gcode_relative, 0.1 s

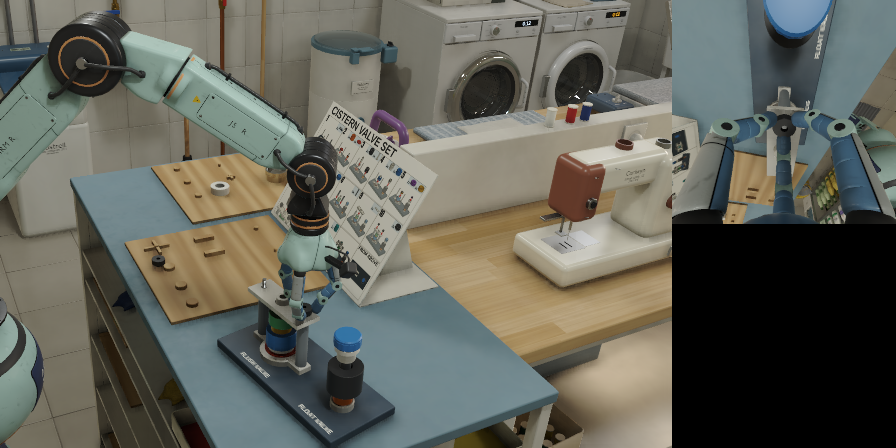R 497 -221 151, 0 0 -100, -99 15 0, 21, tips 0 -18 146, 16 10 146, -17 10 146. Base. Camera 73 -1218 902, 37 79 -48, 92 -39 6

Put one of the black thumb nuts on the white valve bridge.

G91 G1 X0.0 Y0.0 Z0.0 A0.0 B-0.1 C-0.7 S5.9
